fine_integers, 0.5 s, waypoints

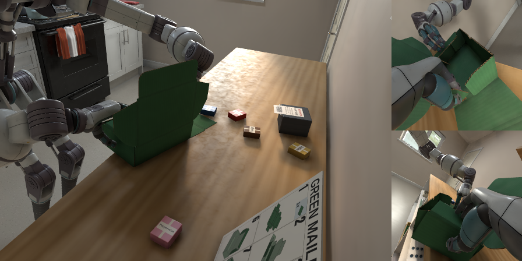R 618 -163 936, 18 48 -86, 29 81 52, 69, tips 21 13 153, 30 103 154, 6 101 154. L 723 42 897, 22 -12 -97, 34 94 -4, 0, tips 20 -47 153, 30 -63 155, 6 -64 152. Base. Camera 1086 -780 1416, -29 80 -52, 92 38 7
61760,-16310,93605,5001,28899,8032,6917,2130,1265,15296,2980,10308,15447,593,10135,15384,72333,4233,89685,5010,28597,-1174,0,2018,-4666,15262,3012,-6329,15487,609,-6395,15226,0,0,0

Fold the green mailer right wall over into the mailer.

61423,-17526,94789,5032,28991,7922,6978,2144,1249,15294,2999,10322,15452,579,10268,15489,72100,4254,88853,5112,28753,-1121,20,2572,-7781,13894,2804,-4058,14370,614,-5752,14893,-14,6,4
